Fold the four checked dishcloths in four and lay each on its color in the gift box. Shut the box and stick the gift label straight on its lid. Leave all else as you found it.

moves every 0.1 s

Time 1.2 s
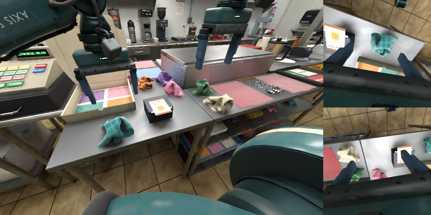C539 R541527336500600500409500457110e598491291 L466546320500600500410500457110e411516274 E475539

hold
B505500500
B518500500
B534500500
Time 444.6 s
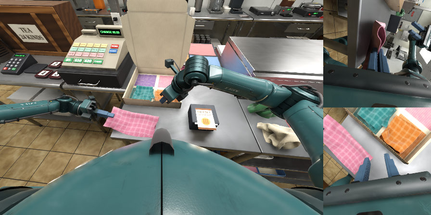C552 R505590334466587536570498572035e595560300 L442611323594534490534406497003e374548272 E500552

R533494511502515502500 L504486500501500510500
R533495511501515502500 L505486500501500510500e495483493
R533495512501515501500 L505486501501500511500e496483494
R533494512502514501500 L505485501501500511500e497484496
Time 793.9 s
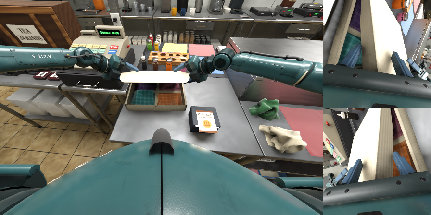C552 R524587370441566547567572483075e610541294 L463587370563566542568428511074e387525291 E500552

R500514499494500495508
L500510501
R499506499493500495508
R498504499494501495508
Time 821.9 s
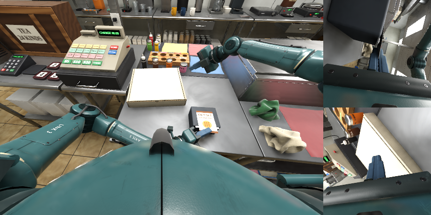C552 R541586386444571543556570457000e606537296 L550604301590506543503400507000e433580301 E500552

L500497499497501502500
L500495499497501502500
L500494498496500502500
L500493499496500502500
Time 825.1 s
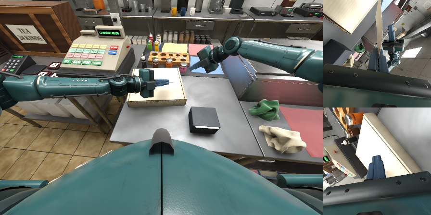C552 R541586386444571543556570457000e606537296 L507581352586527544504411546000e394545298 E500552

L484501528497499500500
L488503527498499500500
L490504526498499500500
L490505526498499500500
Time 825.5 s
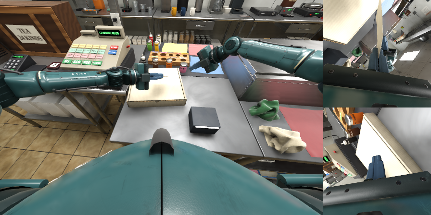C552 R541586386444571543556570457000e606537296 L501582364585528544503413550000e395545298 E500552

L489505526
L489504526499499500500
L489504527498499500500
L490503525498499500500
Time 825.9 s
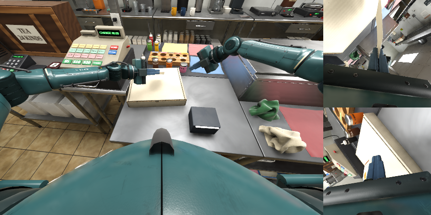C552 R541586386444571543556570457000e606537296 L496584376585529544502414552000e399546301 E500552

L494502516
hold
hold
hold
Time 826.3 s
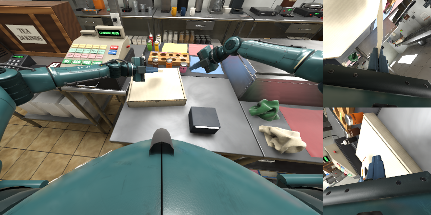C552 R541586386444571543556570457000e606537296 L495584380585530544502415552000e400546302 E500552

hold
R491502508 L499502502
R483505516 L499505503500500499500
R478506518e476502517 L499507504500499498500
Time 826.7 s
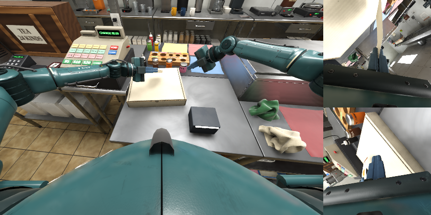C552 R538587389444571543556570457000e602538300 L494585381585529545502415552000e401547302 E500552

R479505517 L499507504
R480504517 L498505503500499499500
R480506517 L498505503500500498500
R479504517 L498507504500500498500
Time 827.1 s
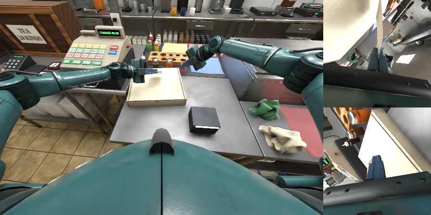C552 R529589397444571543556570457000e591540306 L494588382585527546499415552000e401551302 E500552

R480504514 L499506504500499499500
R488502508
R496500503
hold
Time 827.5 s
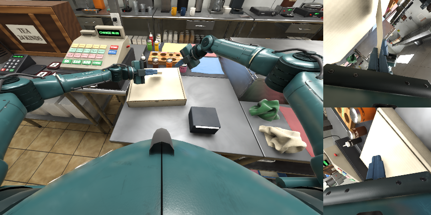C552 R523590401444571543556570456000e584541309 L494589383585526546498415552000e402553302 E500552

hold
R491504501 L499502501
R482508501 L499505501
R477510500 L500506500
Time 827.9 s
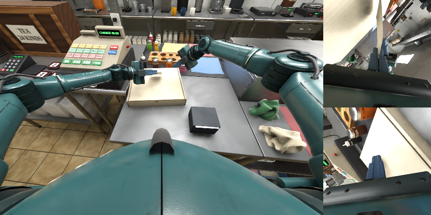C552 R519591401444571543556570456000e581542310 L493590383585526546498415552000e402553302 E500552

R477509500e483500506 L500506500
R478509500 L500506500
R478508500 L500506499
R481508499 L500506498
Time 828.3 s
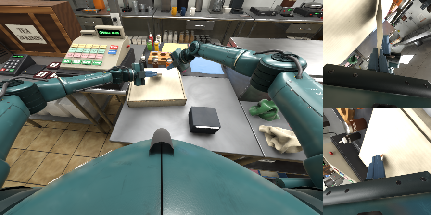C552 R509595401444571543556570457000e574543312 L493592383585526546498415552000e403555301 E500552

R485506499 L500506496
R487506499 L500505496
R486506499 L500504496
R487505500 L500504496
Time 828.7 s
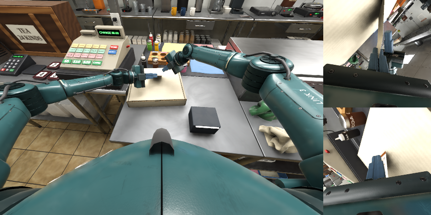C552 R503598401444571543556570457000e569545313 L493595382585526546498415552000e402557301 E500552

R487505500 L500505496
R486505499 L500505496
R487505499 L500505496
R492503499 L500503497
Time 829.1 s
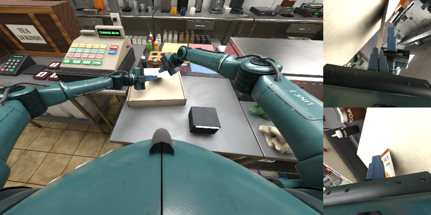C552 R498600401444571543556570456000e564546313 L493597380585526546498415552000e401558300 E500552

hold
L500500500
hold
hold
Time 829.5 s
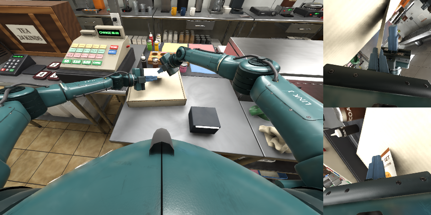C552 R496600400444571543556570457000e564547313 L493597380585526546498415552000e401559299 E500552

R500504500
R499509499
R499511499
R499511499
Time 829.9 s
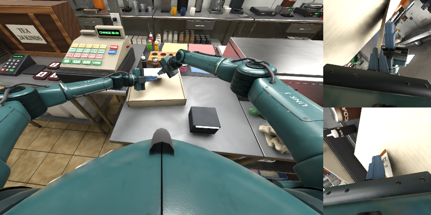C552 R496604400444571543556570457000e563548313 L493597380585526546498415552000e401559299 E500552

R499509500 L500500501
R499508500 L500500502
R499507500 L500501503
R499506500 L500501503
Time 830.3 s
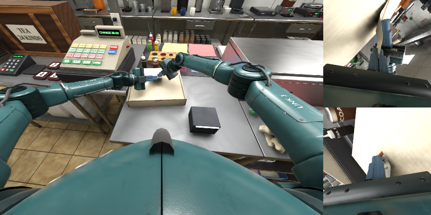C552 R496607400444571543556570457000e562551313 L493598381585526546498415552000e402559300 E500552

R499507500 L501500502
R499508500 L501500502
R499508500
hold
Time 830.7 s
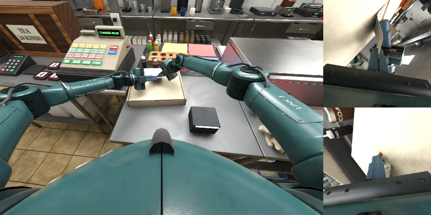C552 R496608400444571543556571457000e561552313 L493598382584527547498415553000e403559300 E500552

hold
Le500507497
Le500512495
Le500514494
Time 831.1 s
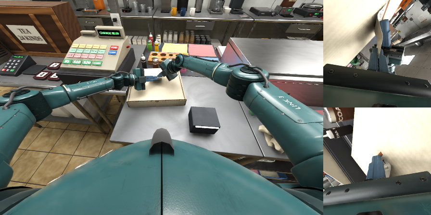C552 R496608400444571543556571457000e561552313 L493598382584527546498415553000e403562300 E500552

Le501515494
Le502516494
Le502517493
Le503518493
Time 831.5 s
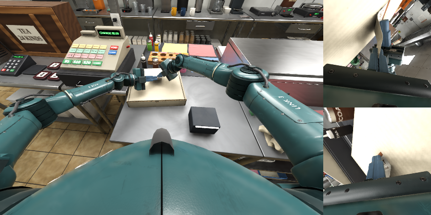C552 R496608400444571543556571457000e561552313 L493598382584527546498415553000e403568297 E500552

Le504518493
Le506519492
Le508520492
Le509521492
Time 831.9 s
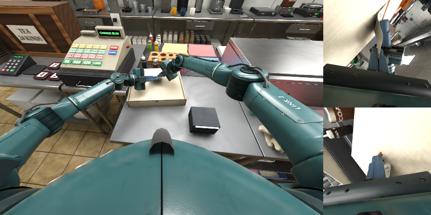C552 R496608400444571543556571457000e561552313 L493599382584527546499415553000e406575294 E500552

Le511522491
Le514523491
Le516522491
L501498500501501498536e517521492
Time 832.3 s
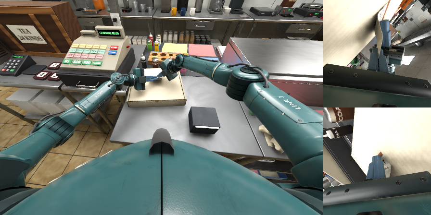C552 R496608400444571543556571457000e561552313 L493598382584527547498415553001e411584290 E500552

L501497500e511513494
Le504505497
L499500500500500500500
hold
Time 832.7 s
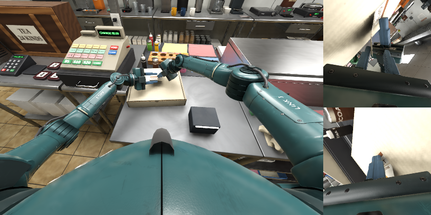C552 R496608400444571543556571457000e561552313 L493598381585526546498415552036e413587289 E500552

hold
hold
hold
L500500500
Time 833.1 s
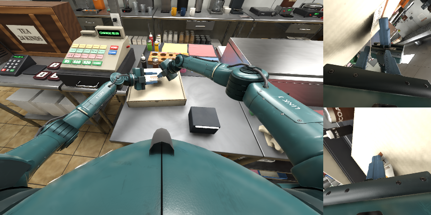C552 R496608400444571544556571457000e561552313 L493597381585526546498415552036e413587289 E500552

hold
L500500499
L498500494
L496500488
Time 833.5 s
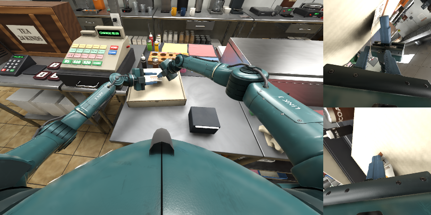C552 R496608400444571544556571457000e561552313 L493597379585526546498415552036e412587288 E500552

L494500486
L494500485
L494499485
L494499484500500501500
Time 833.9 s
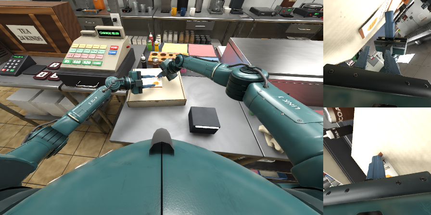C552 R496608400444571544556571457000e561552313 L490596372585526546498415552036e406588283 E500552

L488495483502500505500e483499487
L482491483505500509500e479495486
L479487483506500511500
L479487483506500511500
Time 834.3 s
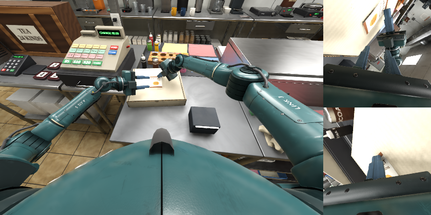C552 R496608400444571544556571457000e561552313 L483593365581533549508412547036e396585278 E500552

L480486483506500511500
L479486483506500511500
L477486484506500511500
L476488484506500511500
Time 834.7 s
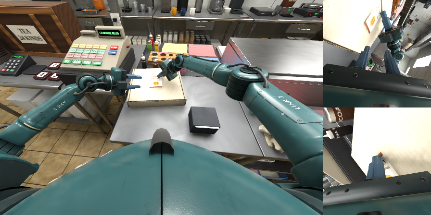C552 R496608400444571544556571457000e561552313 L472586357574542553524410537036e386577272 E500552

L475488483506500511500
L475488482506500511500
L475488482506500511500
L476489485505500511500
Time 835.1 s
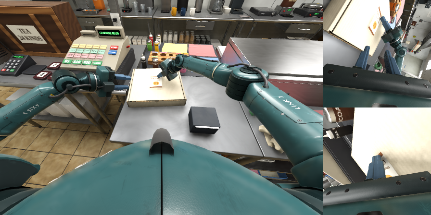C552 R496608400444571544556571457000e561552313 L461580349566548558539413529036e376568264 E500552

L485493491503500507500
hold
hold
hold
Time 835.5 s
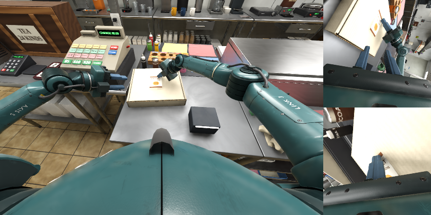C552 R496608400444571544556571457000e561552313 L459579347564550559543414527036e373564261 E500552

hold
hold
L500501502
L499501502
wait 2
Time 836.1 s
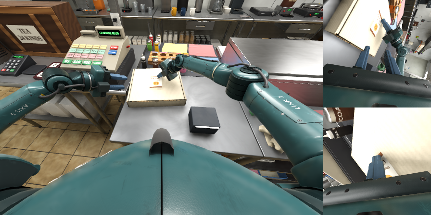C552 R496608400444571544556571457000e561552313 L459579347564550559543414527036e373564261 E500552

hold
R497502498
R495498496
R493495496e500491502
R492493498
